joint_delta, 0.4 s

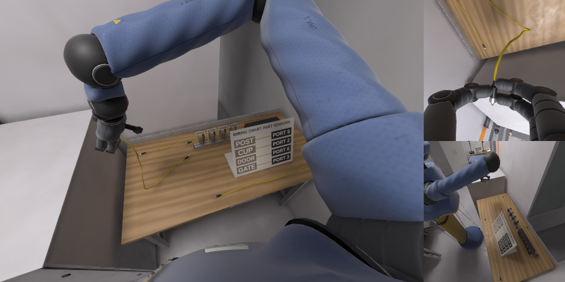R joints 109 9 -95 125 -68 -21 46, 605 235 432, 44 39 -81, -87 40 -28, 5, tips 0 -15 158, 15 11 160, -15 13 159. Torso joints 885. Base. Head -15 48. Camera 134 -23 848, 64 -17 -75, -26 -97 0

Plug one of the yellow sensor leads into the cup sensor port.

R465571447542493445566495t500508495i500493496m500493497 B500500500
